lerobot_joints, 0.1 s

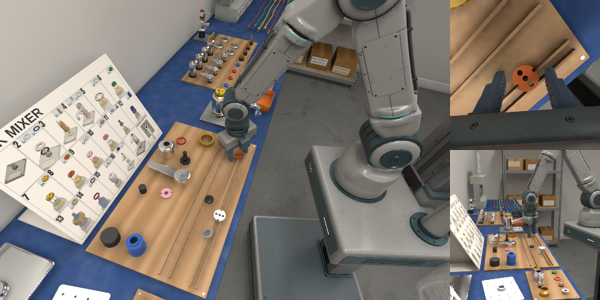R joints 8 28 -6 128 -9 31 51, 407 -108 18, -14 -10 -99, -82 -55 17, 47. Torso joints 531. Camera 499 431 641, -6 -66 -75, -100 -1 9
{"j1.pos": 7.8, "j2.pos": 28.0, "j3.pos": -5.9, "j4.pos": 128.1, "j5.pos": -8.6, "j6.pos": 31.2, "j7.pos": 50.6, "grip.pos": 43, "t1.pos": 531.3}

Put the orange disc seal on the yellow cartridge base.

{"j1.pos": 7.8, "j2.pos": 27.9, "j3.pos": -5.9, "j4.pos": 128.3, "j5.pos": -8.7, "j6.pos": 31.1, "j7.pos": 50.6, "grip.pos": 23, "t1.pos": 531.2}
